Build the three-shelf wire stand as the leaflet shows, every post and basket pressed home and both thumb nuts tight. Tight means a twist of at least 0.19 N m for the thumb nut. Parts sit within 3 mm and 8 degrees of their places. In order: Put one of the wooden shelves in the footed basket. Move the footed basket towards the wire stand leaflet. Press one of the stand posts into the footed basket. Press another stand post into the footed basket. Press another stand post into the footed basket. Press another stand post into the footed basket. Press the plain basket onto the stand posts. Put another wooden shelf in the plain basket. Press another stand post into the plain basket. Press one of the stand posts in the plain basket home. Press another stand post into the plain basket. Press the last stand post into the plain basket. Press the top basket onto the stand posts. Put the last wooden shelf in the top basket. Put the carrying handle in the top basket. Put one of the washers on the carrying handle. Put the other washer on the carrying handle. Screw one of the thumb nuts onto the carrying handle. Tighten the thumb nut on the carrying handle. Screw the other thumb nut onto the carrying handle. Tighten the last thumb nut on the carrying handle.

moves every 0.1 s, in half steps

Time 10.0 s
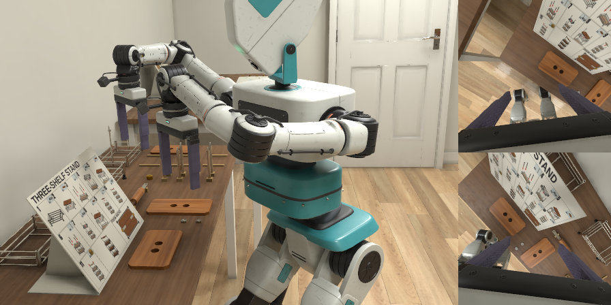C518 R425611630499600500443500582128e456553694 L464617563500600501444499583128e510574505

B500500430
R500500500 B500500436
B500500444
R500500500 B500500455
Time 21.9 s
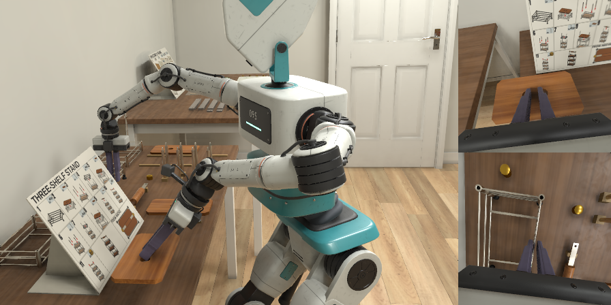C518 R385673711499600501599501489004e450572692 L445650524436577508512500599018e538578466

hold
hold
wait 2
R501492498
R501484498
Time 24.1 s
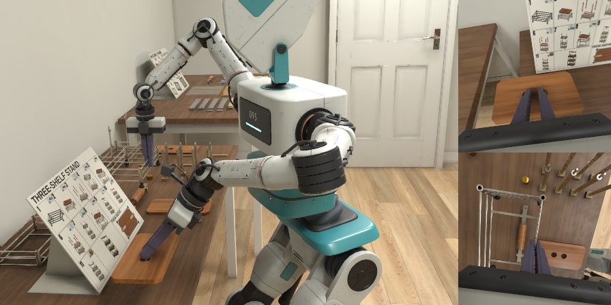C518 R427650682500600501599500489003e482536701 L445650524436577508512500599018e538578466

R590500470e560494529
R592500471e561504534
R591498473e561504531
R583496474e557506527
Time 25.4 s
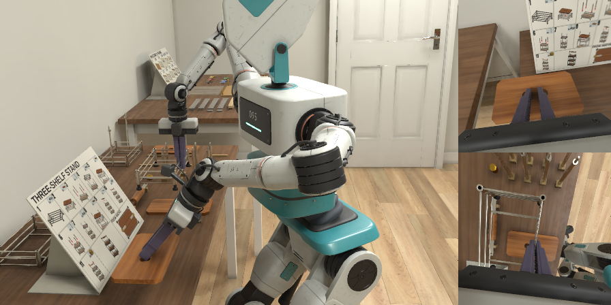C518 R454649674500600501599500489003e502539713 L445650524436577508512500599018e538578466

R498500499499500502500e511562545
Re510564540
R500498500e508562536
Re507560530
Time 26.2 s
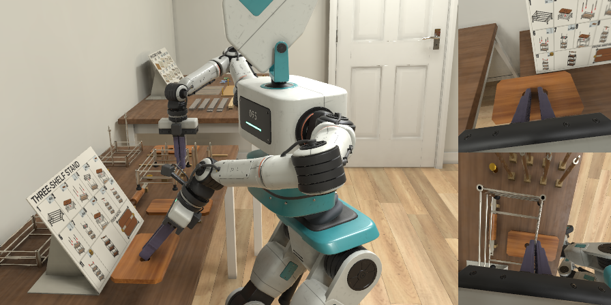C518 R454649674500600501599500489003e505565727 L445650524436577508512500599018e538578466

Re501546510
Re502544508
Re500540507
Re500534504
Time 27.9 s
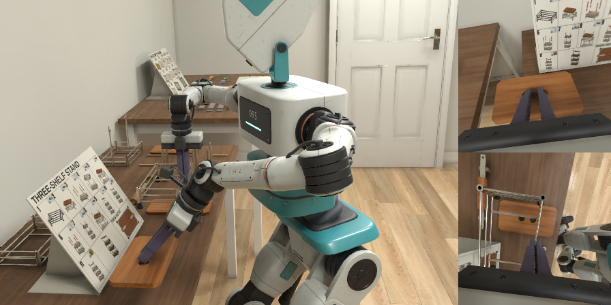C518 R460654642500600501599500489003e470593716 L445649519436577508512500599018e541578465

R507510400 L500498488
R505510399 L500498488
R502510400e425536391 L499496490
R500510400 L499496490e507496500
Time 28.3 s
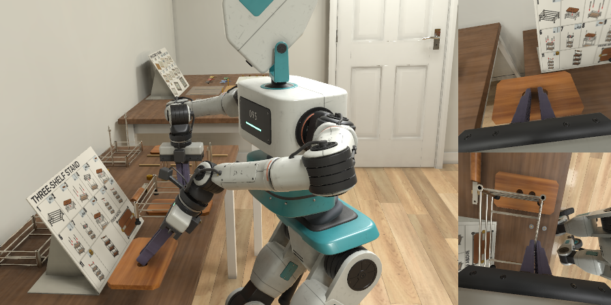C518 R461657620500600501599500489003e451604693 L445649517436577508512500599018e543579465

R496510402e451502398 L500496488
R496510402 L499496487
R494512401 L500500486
R492512400 L500498488
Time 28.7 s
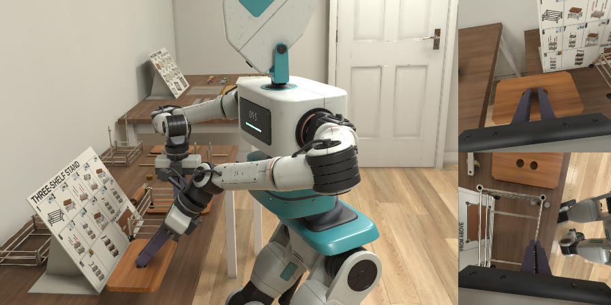C518 R460659598501600501599500489003e442606670 L444649514436577508512500599018e544578465

R491512402 L500496488
R492512405 L500496488
R493516410 L500498488
R496526436 L500498488
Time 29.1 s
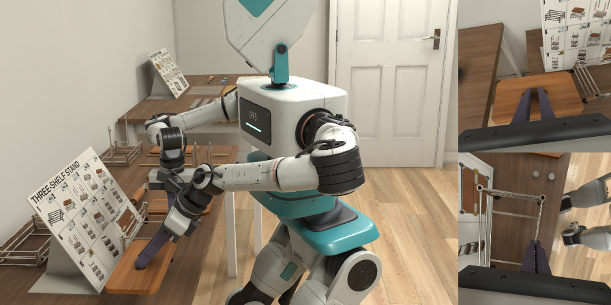C518 R458663578501600501599500490003e441608650 L444649512436577508512500599018e546578464

R498536463 L500496488
R498538485 L500496488
R499532497 L500496488
R500520500 L500498488
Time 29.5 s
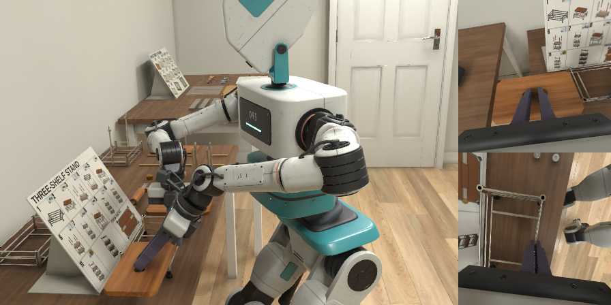C518 R458671573500600500599500490003e442611646 L444648509436577508512500599018e548578464

R500510500 L499498490
R499504502 L500498493
R499502502 L500498496
L499498497
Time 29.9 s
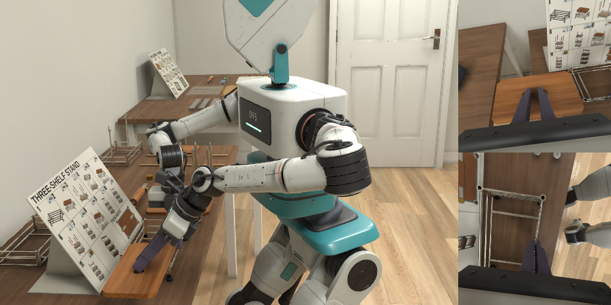C518 R458673573500600500599500490003e442612646 L444648508436577508512500599018e549578464

hold
hold
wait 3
R499500497
R499502497500500500525
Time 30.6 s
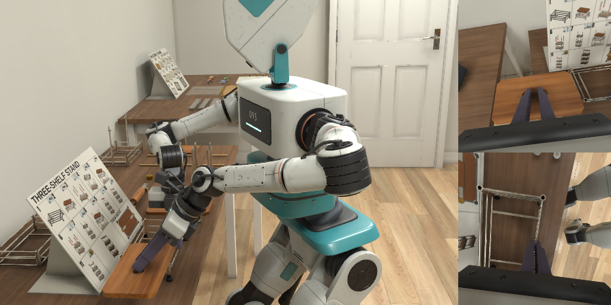C518 R458673573500600500599500489003e443612646 L444648507436577508512500599018e549578464

hold
hold
hold
hold
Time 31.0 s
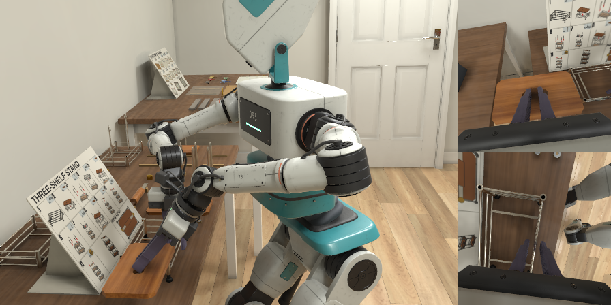C518 R458673572500600500599500490028e443612646 L444648507436577508512500599018e549578464

hold
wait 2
R502490501
R502474501
R499452502 L502500501
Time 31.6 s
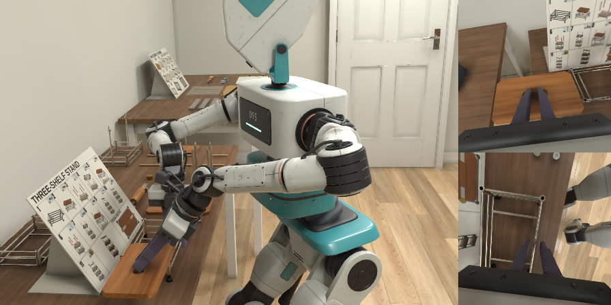C518 R458670573500600500599500490028e442611646 L444648507436577508512500599018e549578464

R497436505e488460497
R498426518e484438511 L501500503
R501426536e484434528 L500498504
R501442562e488436556 L501498510
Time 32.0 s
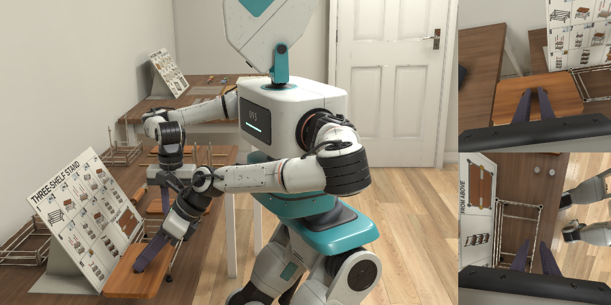C518 R458655577500600500599500490028e439600649 L444648508436577508512500599018e549578464

R498460584 L502500515
R500472597 L498498529
R500480600 L495500544e465490506
R499484602 L494504551
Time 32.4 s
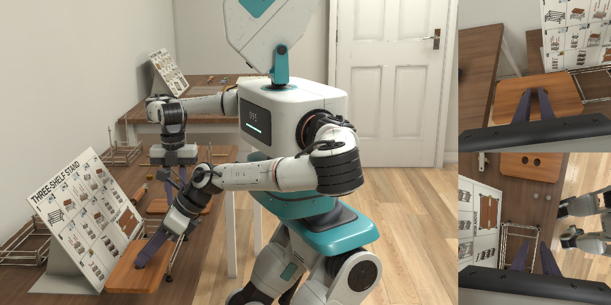C518 R458648596500600499599500490028e440593669 L444648514436577508512500599018e544578465

R499486602 L496504552
R499486602 L497506550
R499482602 L497504550
R500484604 L496504552
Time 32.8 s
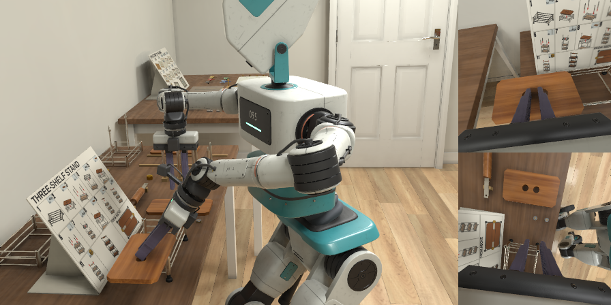C518 R458645618500600499599500490028e449591692 L443649525436577508512500599018e535578467

R502486605 L496502552
R505488603 L495502549e455496519
R507488601 L494502546
R505490600 L494504546
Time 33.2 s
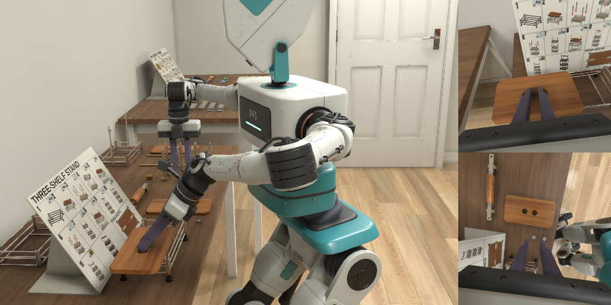C518 R459642641500600499599500490028e469587715 L442650536436577508512500599018e525578471

R507492601 L496504547
R509492601e623486557 L499504547
R510494599 L497504546e459500526
R513496603 L497508546
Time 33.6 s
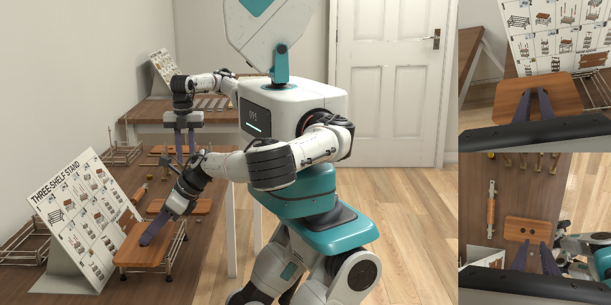C518 R460640662500600499599500490028e497584728 L441652546436577508512500599018e516579476

R515496607 L496508543
R519498604e622492506 L501508543
R517500603 L503506544
R517502603 L501508543
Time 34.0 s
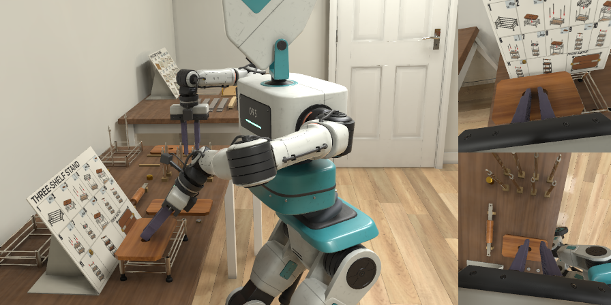C518 R464640685500600499599500490028e524581730 L441653555436577508512500599018e508580483

R517502603 L501510543
R518500599e567506484 L499506542
R522502595 L499506542e472506532
R524502584e548506483 L500506540
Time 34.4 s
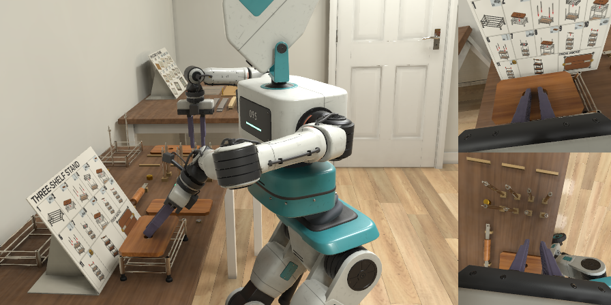C518 R468640707500600499599500490028e540583726 L441655565436577508512500599018e501583490

R525500573 L504504538
R526504559 L502506537
R525508547 L502510534
R519506533 L501504524
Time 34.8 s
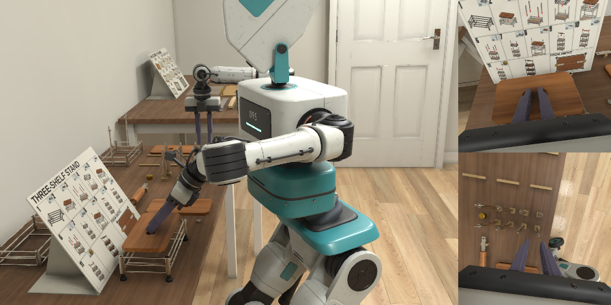C518 R474641720500600500599500490028e548582723 L441657573436577508512500599018e495584497

R512504522 L500502514
R505500510 L500500507
hold
R500500500
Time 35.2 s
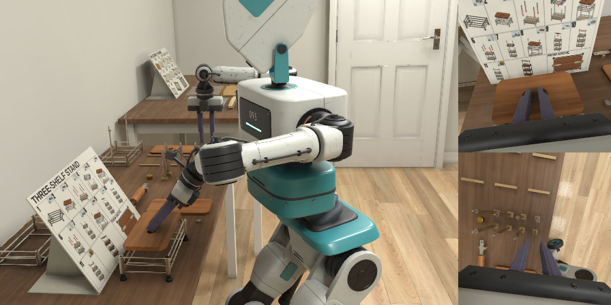C518 R476642723500600500599500490028e550582722 L441657575436577508512500599018e494585498

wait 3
L501500498
L501502498
L501506498
L501508498
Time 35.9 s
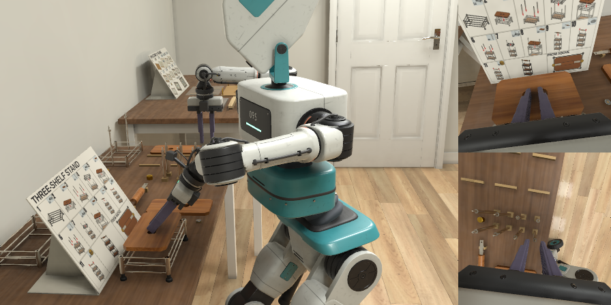C518 R475642723500600500599500490028e550582722 L441658575436577508512500599018e494585498

L502510497
L503510499
L503510499
L500508500
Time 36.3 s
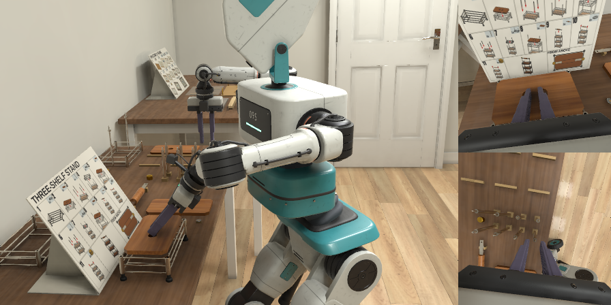C518 R475642723500600500599500490028e550582722 L442660574436577508512500599018e494587498

L500506500
L502506501
L502506501
L500506500
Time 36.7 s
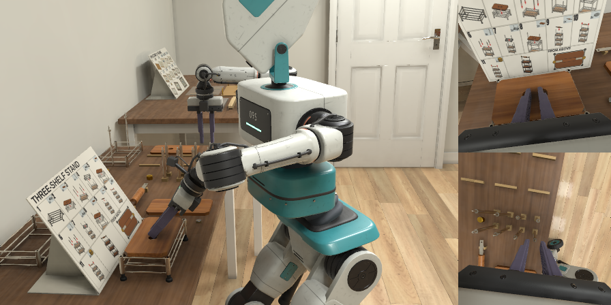C518 R475642723500600500599500490028e550582722 L442662574436577508512500599018e494588498

hold
hold
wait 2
L500500500
L500504500
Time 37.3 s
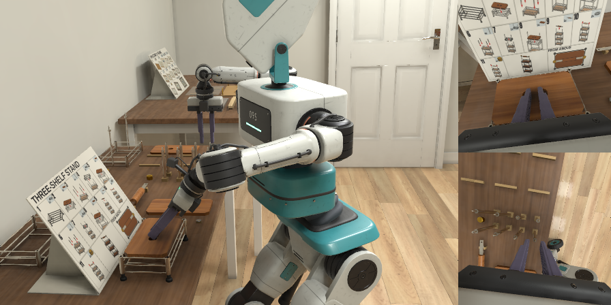C518 R475642723500600500599500490028e550582722 L442662574436577508512500599018e494588498

L502508501
L502508501
L500508500
L500510500
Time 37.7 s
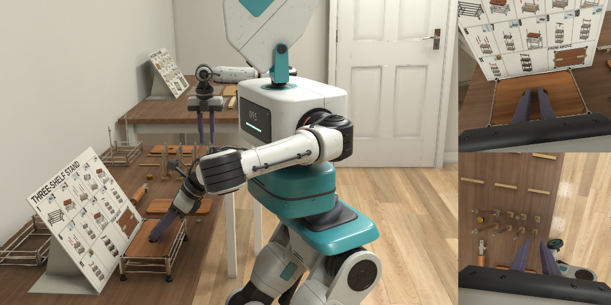C518 R475642723500600500599500490028e550582722 L442664574436577508512500599018e494590498

L500510500
L500510500
L499510502
L499510502
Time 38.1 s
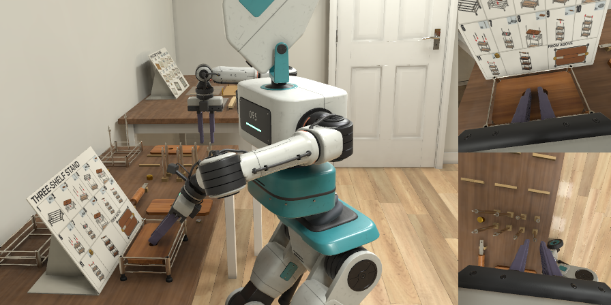C518 R475642723500600500599500490028e550582722 L442667575436577508512500599018e494592499

L500510500
L501510498
L500510500
L500510500
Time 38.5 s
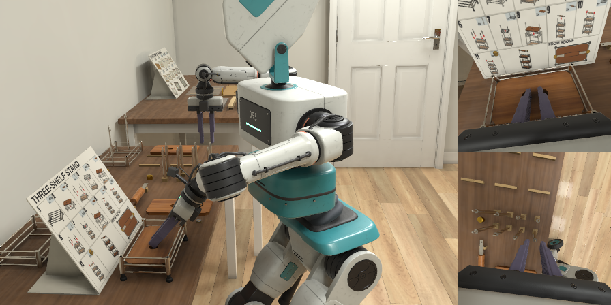C518 R475642723500600500599500490028e550582722 L442669575436577508512500599018e494593499

L500510500
L501508498e498498503
L500506500
L500504500
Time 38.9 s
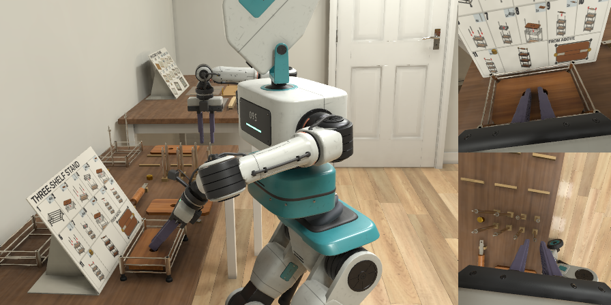C518 R475642723500600500599500490028e550583722 L442671574436577508512500599018e494594499

L500504500
L500504500
L500504500
L501504498
L500500500
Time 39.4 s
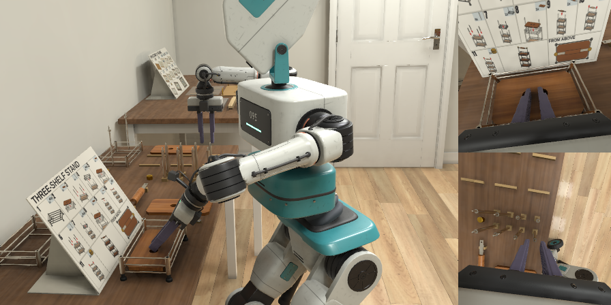C518 R475642723500600500599500490028e550582722 L442672574436576508512500599018e494595500

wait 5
L501500498500500500515
L501500498501498498514
hold
hold
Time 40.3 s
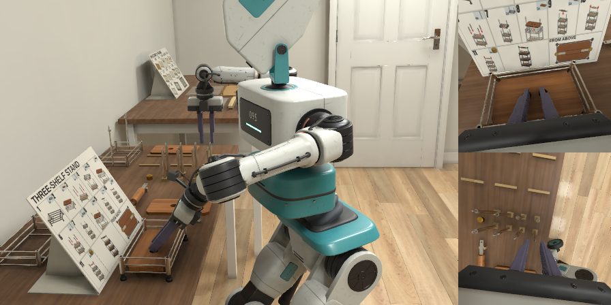C518 R475642723500600500599500490028e550582722 L442672574436577508511499599033e494595499

hold
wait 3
R500502500 L500492500
R500506500 L501482503
R500510500 L501464503
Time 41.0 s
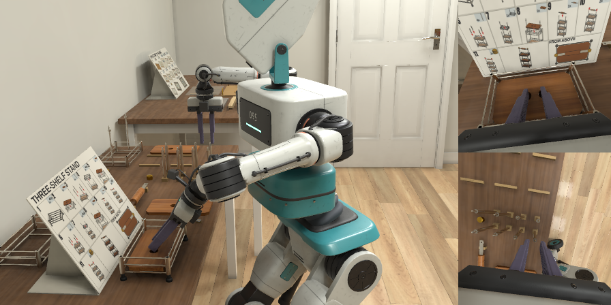C518 R475642723500600500599500490028e550583722 L442670574436577508511499599032e494594499

R500514500 L502448501
R503518499 L503440495e504456490
R503518499 L503438488
R501518498 L506442464
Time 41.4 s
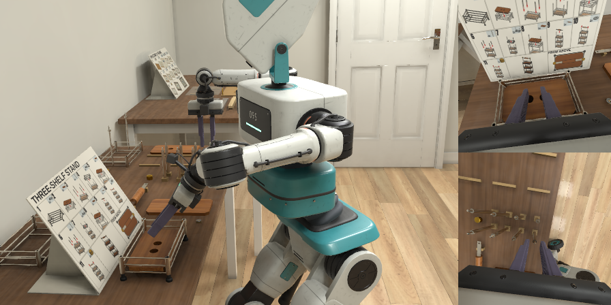C518 R476646723500600500599500490028e551583722 L442658573436577508511499599032e495585497

R501518498 L513454439498500499500
R500520500 L519468422e562470433
R499522502 L522482414
R500524500 L524486411500500500500
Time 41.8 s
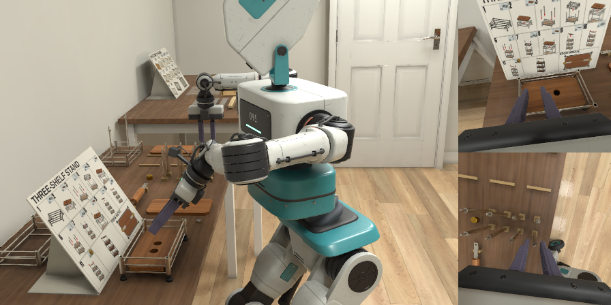C518 R476650723500600500599500490028e551585722 L446650558437577507512500599032e508579483

R500524500 L524484411e591486435
R500524500 L524484411
R499524502 L522482410
R500522500 L521482407e606492456
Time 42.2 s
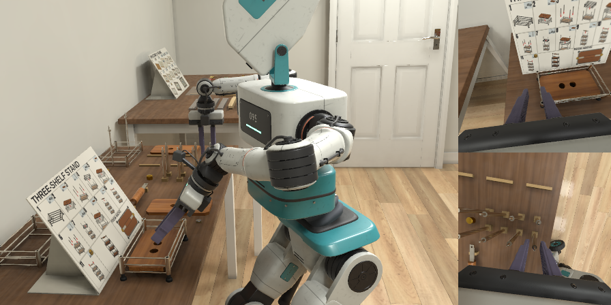C518 R476656723500600500599500490028e551585722 L451646538436577508512500599032e530578469

R500522500e500506500 L520484409
R501524498 L521486411
R501524498 L523486412
R501522498 L522482414
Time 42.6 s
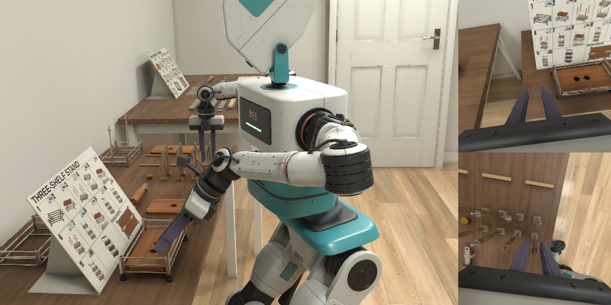C518 R476661723500600500599500490028e551586722 L456643519436577508512500599032e553578464

R501520503 L520486420
R501514503 L513490439
R499508502 L509494460
L503498481
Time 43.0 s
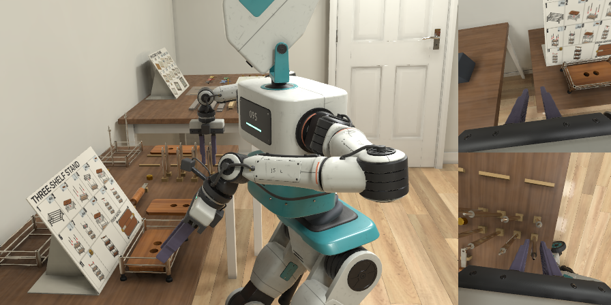C518 R476664723500600500599500490028e550586722 L459640505437577508512499599032e567581463

R500502500
L500500500
R500500500500500500471
hold
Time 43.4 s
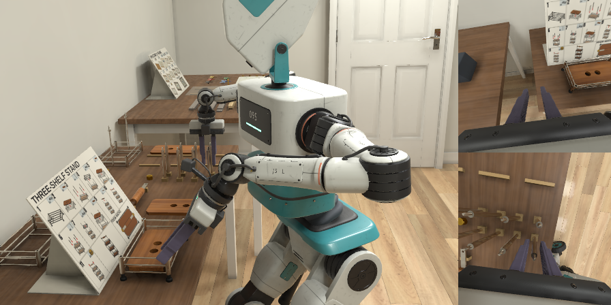C518 R476664723500600500599500490028e550586722 L459640504437577508512500599032e567581463

hold
hold
hold
hold
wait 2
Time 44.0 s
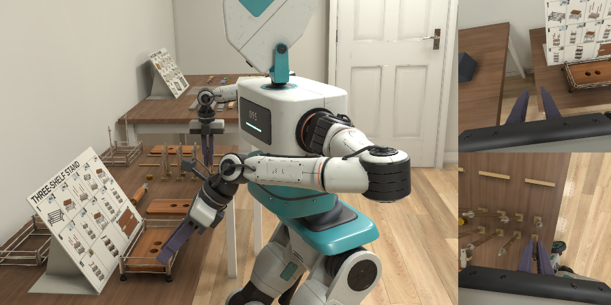C518 R476664723500600500599500490011e550586722 L459640504437577508512500599032e567581463

R501496498
R501490498
R500482500
R502472501e503500499
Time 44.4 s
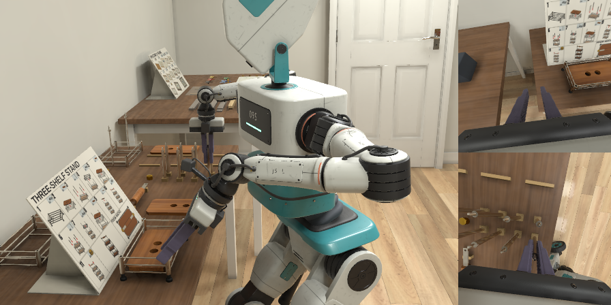C518 R476661723500600500599500490011e551586722 L459640504437577507512500599032e567581463

R502458501
R498446499 L500500500
R492438486500496500500
R487438468500490500500e483492508
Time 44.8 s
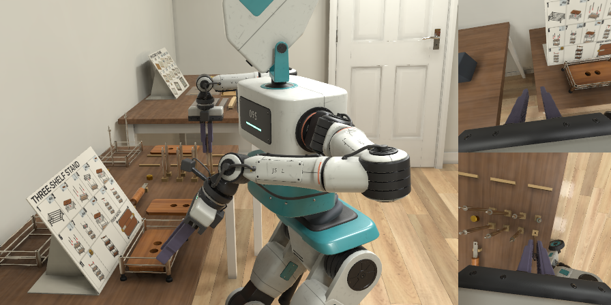C518 R475649721500600500600500492011e551584722 L459640504437577507511500599032e567581463

R474454443500484500500 Le502500501
R461472423500478500500e446494522
R456486408499474497500
R456492405498474499500
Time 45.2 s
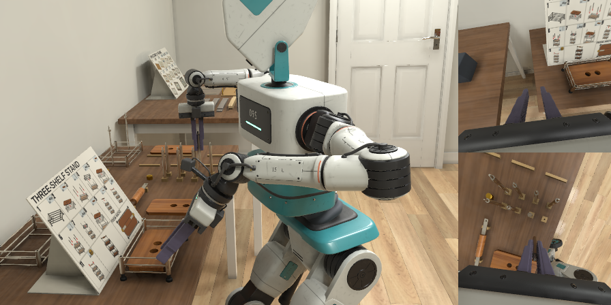C518 R467643704501600501600499509011e540582727 L459640504437577507511500599032e567580463

R456498405497474501500e413504521
R456496408497474501500
R456494408499474502500
R458492409499476502500
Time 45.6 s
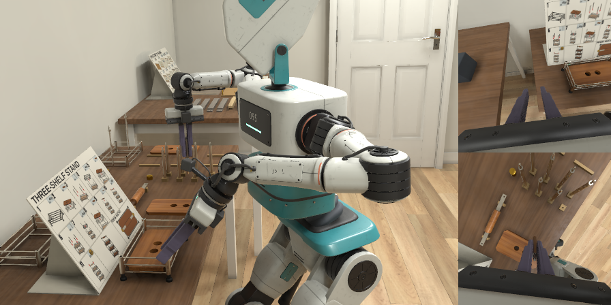C518 R457642684500600501596500528011e519583730 L459640504437577507511500599032e567582463

R460494406500476500500
R463494405498474499500
R465496406497474501500
R466496407497474501500
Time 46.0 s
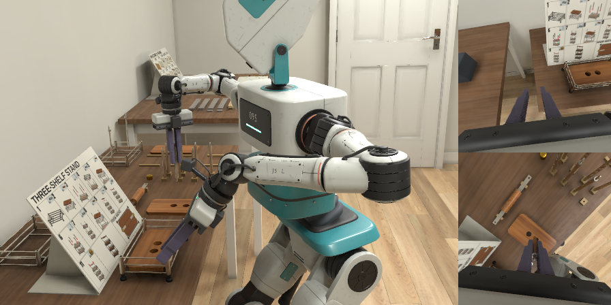C518 R450641664500600500589500546011e493585727 L459640504437577507511500599032e567582463

R466494407499474502500
R469494407500476500500e392510443
R470496402500476500500
R472496399499474502500e405506425
